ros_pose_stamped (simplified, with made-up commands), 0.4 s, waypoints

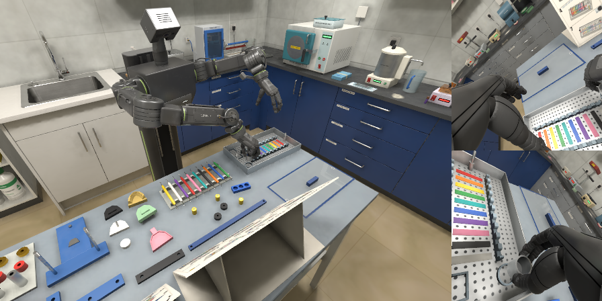R 570 37 63, 0 -2 -100, 86 51 -1, 22, tips 13 21 104, 20 56 105, 5 55 105, -9 35 48, -18 34 43. L 539 181 228, 0 0 -100, -100 0 0, 81, tips 13 10 103, 18 -89 104, 3 -90 105, -11 -90 102, -24 -88 86. Base. Camera 1005 -582 647, -55 59 -60, 73 68 0
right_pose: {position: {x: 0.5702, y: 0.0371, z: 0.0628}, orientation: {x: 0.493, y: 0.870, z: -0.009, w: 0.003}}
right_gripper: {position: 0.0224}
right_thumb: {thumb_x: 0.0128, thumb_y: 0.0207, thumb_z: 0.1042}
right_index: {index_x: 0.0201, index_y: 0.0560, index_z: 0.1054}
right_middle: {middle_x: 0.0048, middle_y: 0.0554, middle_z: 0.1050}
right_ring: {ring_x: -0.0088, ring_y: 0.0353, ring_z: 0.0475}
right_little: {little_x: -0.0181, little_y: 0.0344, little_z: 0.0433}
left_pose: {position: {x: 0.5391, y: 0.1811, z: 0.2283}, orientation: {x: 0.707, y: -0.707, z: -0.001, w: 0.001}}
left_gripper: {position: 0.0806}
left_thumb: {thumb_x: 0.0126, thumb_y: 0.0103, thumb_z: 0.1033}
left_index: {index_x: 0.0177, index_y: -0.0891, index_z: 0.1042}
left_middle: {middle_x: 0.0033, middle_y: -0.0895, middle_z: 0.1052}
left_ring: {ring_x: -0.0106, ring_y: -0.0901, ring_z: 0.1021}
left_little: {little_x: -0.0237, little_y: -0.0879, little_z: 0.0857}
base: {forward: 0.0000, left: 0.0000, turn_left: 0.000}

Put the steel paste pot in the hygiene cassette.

right_pose: {position: {x: 0.5716, y: 0.0354, z: 0.0468}, orientation: {x: 0.492, y: 0.868, z: -0.071, w: 0.010}}
right_gripper: {position: 0.0086}
right_thumb: {thumb_x: 0.0141, thumb_y: 0.0385, thumb_z: 0.0992}
right_index: {index_x: 0.0187, index_y: 0.0469, index_z: 0.1029}
right_middle: {middle_x: 0.0044, middle_y: 0.0477, middle_z: 0.1021}
right_ring: {ring_x: -0.0081, ring_y: 0.0347, ring_z: 0.0481}
right_little: {little_x: -0.0175, little_y: 0.0337, little_z: 0.0439}
left_pose: {position: {x: 0.5392, y: 0.1813, z: 0.2282}, orientation: {x: 0.707, y: -0.707, z: -0.001, w: 0.000}}
